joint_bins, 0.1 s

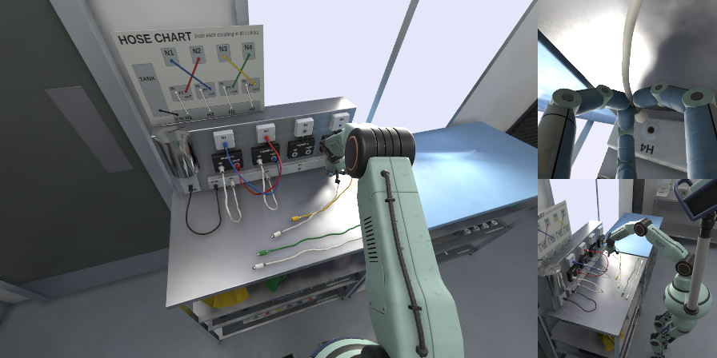R joints 18 53 70 -34 33 -30, 644 -305 41, 24 -44 -87, 79 60 -8, 4, tips 0 -6 133, 11 9 134, -9 3 131. Torso joints 291. Base. Head -15 45. Camera 50 189 696, 68 -18 -71, -26 -97 0

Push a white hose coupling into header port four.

128 128 128 131 126 121 0 128 128 128 128 128 128 128 128 128 128 128 128 128 128 128
